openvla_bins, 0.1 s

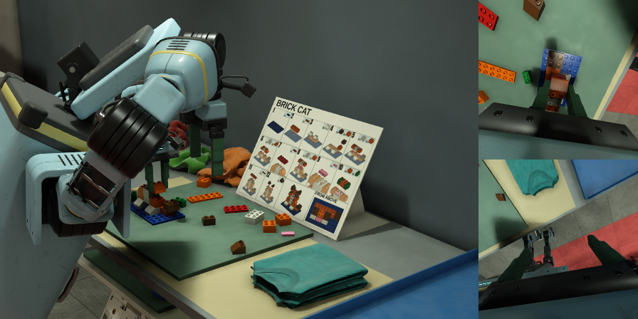R -63 1 1513, 1 95 31, 38 28 -88, 110. L -214 67 2094, 1 95 31, -84 18 -52, 31. Base. Camera 1613, -1 -95 -31

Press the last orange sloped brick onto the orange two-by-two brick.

128 128 128 128 128 128 255 128 130 129 128 128 128 0 128 128 128
